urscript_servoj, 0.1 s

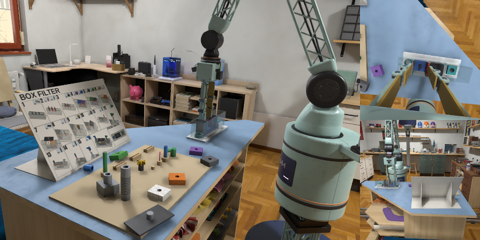R joints 31 22 139 1 19 5, 447 -247 117, 1 0 -100, -60 -80 -1, 59. Torso joints 31. Base. Camera 751 1014 465, -14 -95 -29, -99 13 6
servoj([0.5389, 0.3845, 2.4195, 0.0232, 0.3339, 0.0885])
rq_move(170)
set_torso([0.031])
set_base([0.000, 0.000, 0.0000])

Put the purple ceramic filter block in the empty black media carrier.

servoj([0.5379, 0.3778, 2.4177, 0.0226, 0.3422, 0.0901])
set_base([0.000, 0.000, -0.0001])
